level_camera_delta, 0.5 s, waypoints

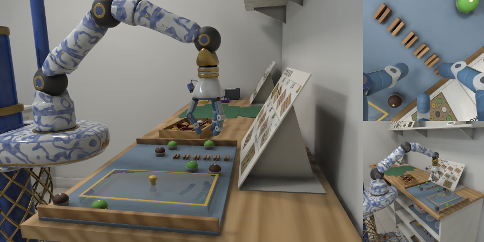R 74 205 916, 0 100 1, 100 0 4, 43, tips 0 -30 147, 25 15 147, -25 15 147. Base. Camera 307, -1 19 98, 100 4 0

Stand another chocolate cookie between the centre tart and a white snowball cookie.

R501511398499485499499t500500500i500500500m500500500 B500500500
